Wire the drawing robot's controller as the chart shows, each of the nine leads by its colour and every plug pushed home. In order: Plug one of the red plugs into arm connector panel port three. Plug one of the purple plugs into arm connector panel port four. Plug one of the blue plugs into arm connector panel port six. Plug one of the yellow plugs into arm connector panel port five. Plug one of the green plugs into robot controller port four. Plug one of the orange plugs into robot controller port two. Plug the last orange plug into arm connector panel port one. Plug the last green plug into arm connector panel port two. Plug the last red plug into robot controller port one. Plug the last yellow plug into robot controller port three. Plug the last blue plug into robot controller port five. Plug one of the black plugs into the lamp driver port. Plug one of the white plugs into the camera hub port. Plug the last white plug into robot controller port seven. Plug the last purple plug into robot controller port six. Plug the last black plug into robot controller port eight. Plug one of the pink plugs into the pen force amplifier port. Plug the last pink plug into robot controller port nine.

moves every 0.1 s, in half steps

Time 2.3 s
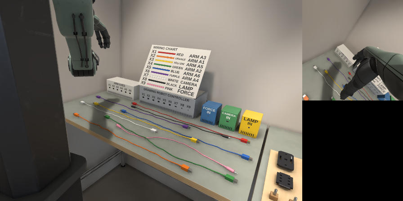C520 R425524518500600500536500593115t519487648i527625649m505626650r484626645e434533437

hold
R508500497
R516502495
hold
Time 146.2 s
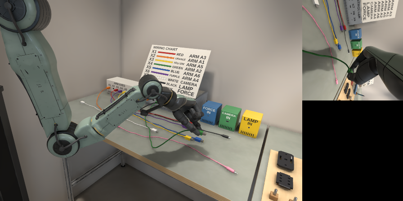C520 R546587414563570466547500588003t519540648i521570650m508554576r487552568e430590391

R419498601501472503500
R419500601501472503500
R419502601502472501500
R419502601502472501500
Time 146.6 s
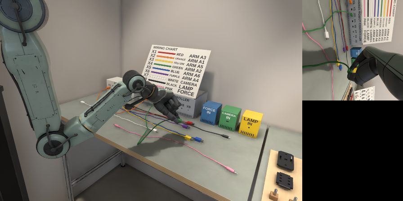C520 R529587437568571480528500596003t519540649i522570650m508554576r487552568e420591390

R419500601502472501500
R419500601502472501500
R419502601501472503500
R419502601501472503500
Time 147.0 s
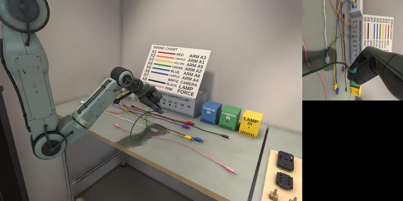C520 R511588459570571493509501600003t519540649i522570650m508554576r487552568e416592389

R419500601502470501500
R419500601502470501500
R421500602502472501500
R421500602501472503500
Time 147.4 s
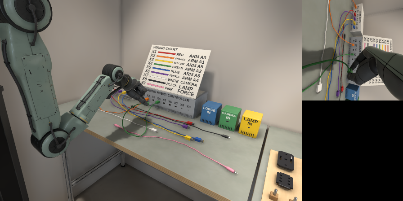C520 R493588482570571508488501599003t519540649i522570650m508554576r487552568e417592391

R419500601503470504500
R419500601504470502500
R421500602502470501500
R421500602501470503500
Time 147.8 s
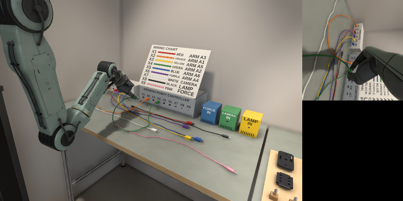C520 R476587505567571523467501594003t519540649i522570650m508554576r487552568e420591399

R420500603501470503500
R420500603502472501500
R419500601504472502500
R419498601503470504500
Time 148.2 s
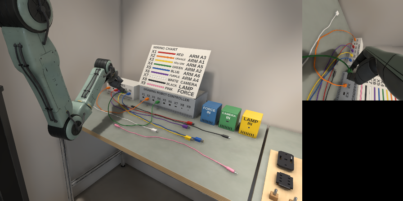C520 R458588528560571536448500586003t519540649i522570650m508554576r487552568e422589411

R421498602501470503500
R421500602502470501500
R421500602502470501500
R421500602501472503500
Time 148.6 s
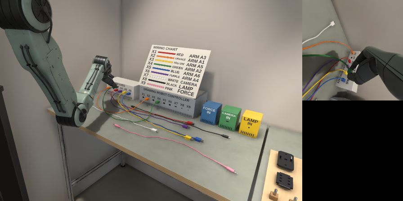C520 R441588550551572547431501573003t519540649i522570650m508554576r487552568e422584427

R423508598503472504500t504517494
R426520595504472502500
R435536591502476501500
R447550585501480503500
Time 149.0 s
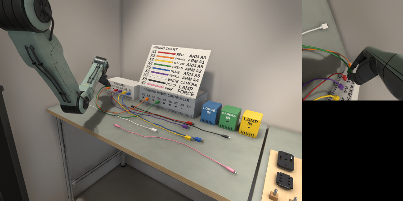C520 R426594572541572555420501559003t520540648i522570650m508554576r487552568e420576442

R470558579
R492556570504494502500
R508544555
R516530539502498501500
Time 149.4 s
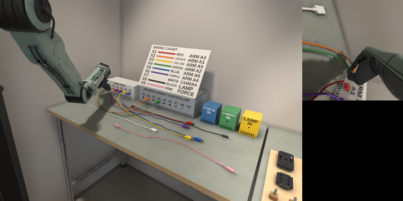C520 R424605586539572557417500556003t520540648i522570650m508554576r487552568e421568453

R512516521502498501500
hold
R500500500t503514496i502486495
Rt503509498i501491497r500500499
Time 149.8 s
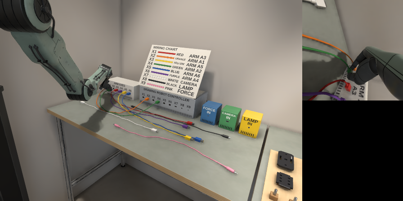C520 R425606588538572558417499556003t521540648i522570650m508554576r487552568e422566455

Rt502508498i500493498
hold
hold
Rr500500501
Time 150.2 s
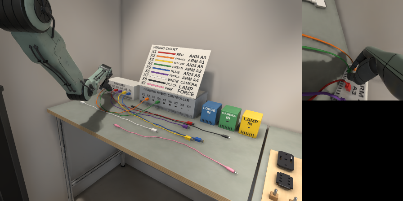C520 R426606588538572558417499556004t521540648i521571651m508554576r487552567e422566455

hold
hold
hold
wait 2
R503500504
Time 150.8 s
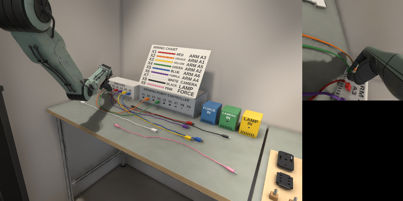C520 R426607588538572558417499556004t521540648i521571651m508554576r487552568e422566455

R505500509502502501500
R505498512
R505498509502500501500t500508498r500499500
R504498506
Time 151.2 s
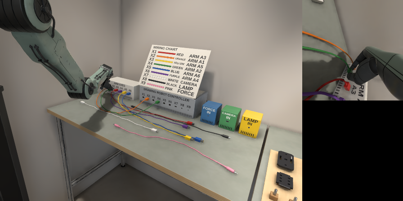C520 R427606590538571559417498556004t521540648i521571651m508554576r487552568e422565457

R504500504502500501500
R504500506
R504500506
R504498504
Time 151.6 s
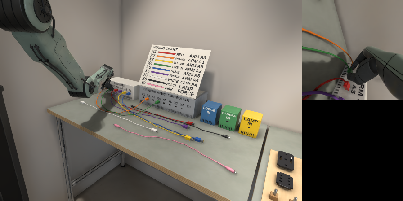C520 R427606591538571559417497556004t520540648i521571651m508554576r487551568e423564458

R505500503
hold
Ri501492497m500500501
Rt501510498i501490497
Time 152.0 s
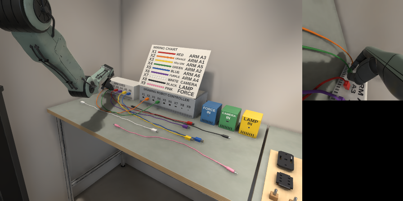C520 R428606591538571559417497556004t520540648i521571650m508554576r487551568e423563458

Rt502511497i502489497
Rt502515495i503485495
Rt502524491i504475490r500500501
Rt503527490i505472488
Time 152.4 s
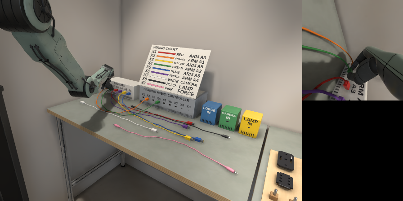C520 R428606591538571559417497556002t520541648i521571650m508554577r487551568e423563458

R501500503t502523492i504476491m500500499r500501500
R503500504500498500500t503526491i505473489
R506498505t503529489i506470487
R509500509500496500500t503530488i506469486r500500499
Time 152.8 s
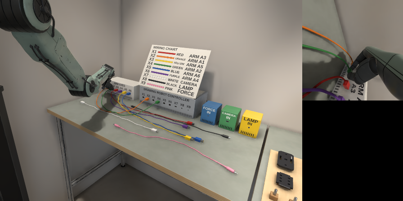C520 R428606592537571560417497555002t520541648i521570650m508554576r487552568e423563459

R510500512
R511500510500496500500
R513500511501496498500
R513500513
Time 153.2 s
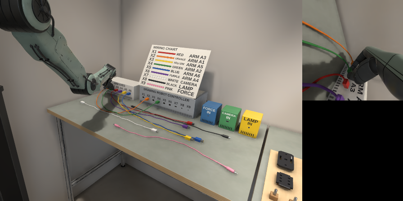C520 R429606593536571560415498552002t521541648i521570650m508554576r487552567e425561460

R514500516502498501500
R516500517502498501500
R514502512500498500500
R516500512501498498500
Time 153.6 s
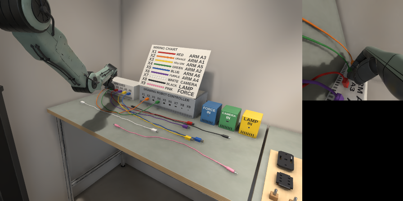C520 R430606594534572561414498551001t522542648i521571651m508554576r487552567e426559462

hold
hold
R506500505t500522492i504475490
R498498499500500500500t500508498i501491498
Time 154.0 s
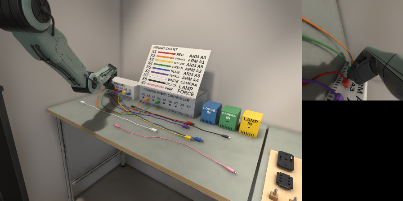C520 R430606594534571561414498550002t522541648i521571651m508554576r487552567e426559462

R498498499t501500500i501500500
Rt500499500i500500499
Rt500499500i500500499
hold
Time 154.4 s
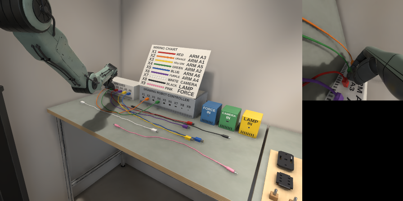C520 R430606593534572561414498550005t522540648i521574651m508554576r487552567e426559461

R498500499t500497500i500501500
Rt499493500i499505500m500499503r500498503
R498500499t498494500i499506499m500500505r500497507
Ri500503499m500499509r500497508
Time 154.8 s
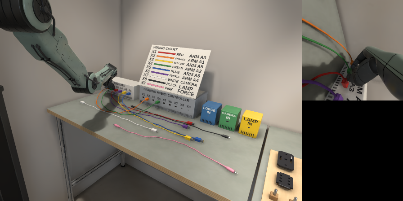C520 R429606594534571561414498550011t521535648i521578650m508553580r487549572e425559461

R499494497t498496501i500501500r500499507
R497482492t498493501i499504501m499501504r500500505
R492466480500502500500i499503500m500500503
R486450469500504500500t500498500i500501500m500500503r500500502
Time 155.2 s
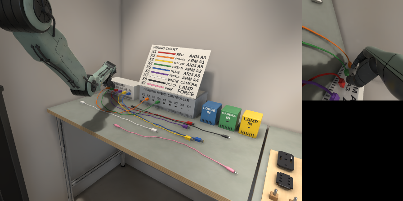C520 R428601591534572561414498551019t519529649i520581650m508553587r487549578e425562459

R492444458499510502500t500502500
R509450446498516504500m500500502
R533464438498522504500
R559482435498526504500
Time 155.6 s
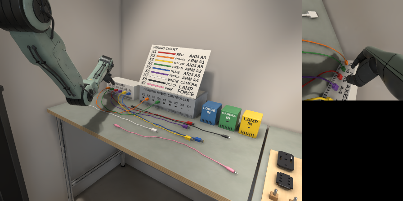C520 R432591578540573555422496562016t519531649i521581650m508553589r487549579e423570450

R577496433497528505500
R589502432497530505500
R594506432498532504500
R594506432498530504500
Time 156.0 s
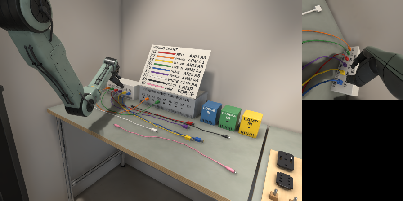C520 R452592562549575545438494578016t519531649i521581650m508553589r487549579e426577439

R594506432497530505500
R595506433497532505500
R596506431496532503500
R595506433496530503500
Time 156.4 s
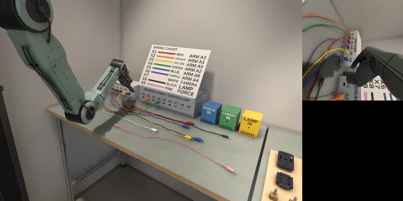C520 R473593547554578532457493590016t519531649i521581650m508553589r487549579e430581430

R594506432497530505500
R594506431497530505500
R596506431496530503500
R595506433496532503500
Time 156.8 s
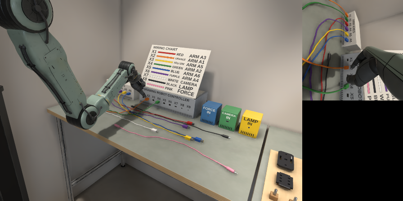C520 R494594531557580518478493597016t519531649i521581650m508553589r487549579e434583424

R595506433498532504500
R595506433498530504500
R594506432496530504500
R595504433496530504500
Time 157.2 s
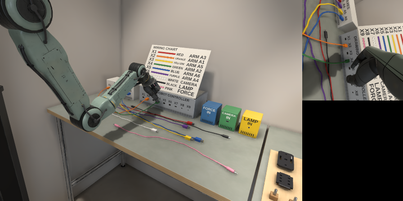C520 R515596515556583504502495600016t519531649i521581650m508553589r487549579e438583421

R595504433498530504500
R595504433498530504500
R595506433496530503500
R595504433496528503500
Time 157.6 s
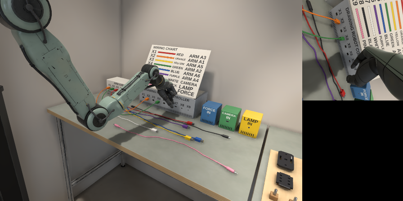C520 R536597499552585490524497597016t519531649i521581650m508553589r487549579e446581420

R593508434498528504500
R590512440498530504500
R581518449496526503500
R567526464498520504500
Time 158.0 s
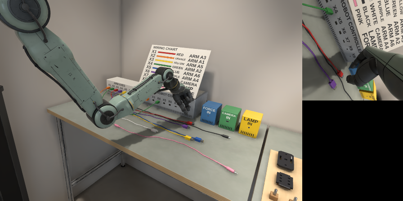C520 R555601486545586479543499590016t519531649i521581650m508553589r487549579e454578420

R548532479499516502500
R528534494498510499500
R513528502498504499500
R503514504501502498500
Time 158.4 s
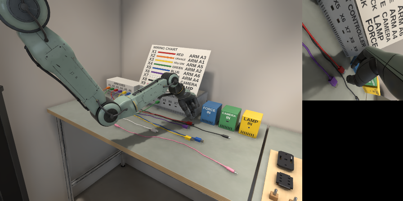C520 R561607484543587475550500587016t519531649i521581650m508553589r487549579e458576420

hold
hold
hold
hold
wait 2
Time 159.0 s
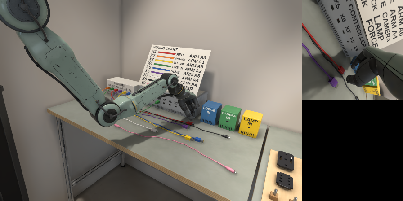C520 R560607485544587475550500587016t519531649i521581650m508553589r487549579e457576420

R494508504495498491500t500502500i500498500
R486518506489494481500
R479526510486492475500
R479532510483492471500
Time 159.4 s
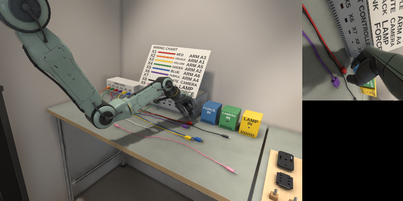C520 R558610486554579471547500588013t519533649i521579650m508553589r487549579e452579419

R486532506488494479500
R492528503495496488500
R497522501
R500516500
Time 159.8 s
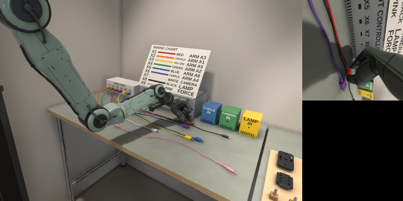C520 R557616487563571469544500590013t519533649i521579650m508553589r487549579e447581418

R500510500
Rt500503500i500497500
Rt500506500i500494500
Rt500506500i501494500
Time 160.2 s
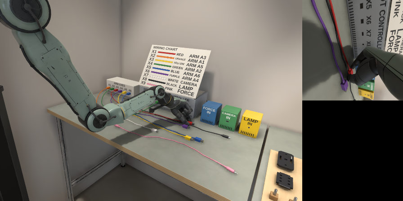C520 R557617487564571469544500590010t519536649i520578651m508553589r487549579e447581418

Rt500506500i501493500
Rt500506499i501492499
Rt500506499i501492499
Ri501492498
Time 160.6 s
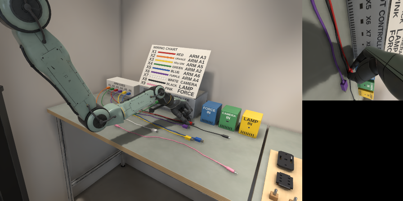C520 R557617487564571469544500590003t519541649i521574651m508553589r487549579e447581418

Rt501512497i502486496m500500497r500500497
Rt502518494i504480493m500500496
Rt502519494i504479493r500500496
Rm500500496r500500497
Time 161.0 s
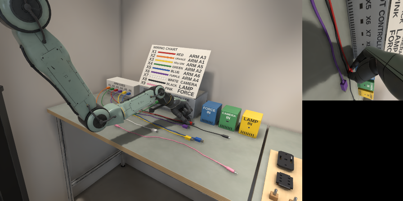C520 R557617487564571469544500590001t519543649i522573651m508553585r487549576e447581418

Rm500500496r500500497
Rm500500496r500500497
Rm500500496r500501497
hold
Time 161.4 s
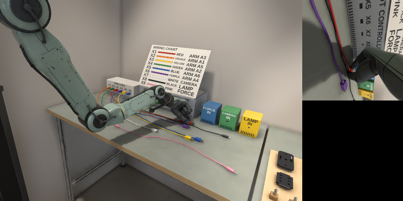C520 R557617487564571469544500590001t519542649i522572651m508553580r487549572e447581418

R499502497m500500497r500501497
R496488494m500501497r500501497
R494468490499498502500
R488442488500492500500t502513496i501485495m500501498r500501498
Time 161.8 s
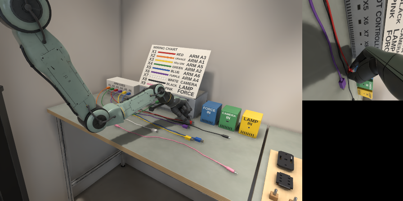C520 R556614486564571469543500590002t519542649i523572651m508554577r487551568e447582417

R478426485500486500500t502512497i501487496r500501499
R467414490500476500500t502510497i501488496
R457410501499468502500t502512496i502487496
R444426519499462502500t502514495i502485495
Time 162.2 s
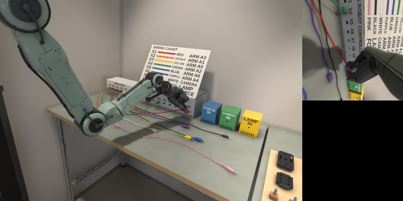C520 R549596485568571481526500596003t519541649i522572651m508554576r487551567e445584414

R430446537499458502500t502516495i502484495
R418468553499458502500t502518495i502482494
R409486562501458503500t503519494i503480493
R406496565501456503500t503519494
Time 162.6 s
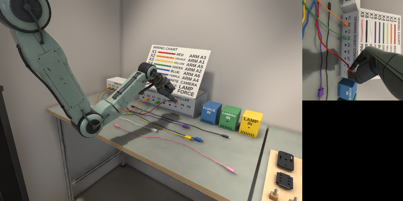C520 R531587496570571504495500600002t518542649i521572651m508554575r487551567e441585413

R405500567499456502500
R405500567499456502500
R405500567501456503500
R406502568501456503500
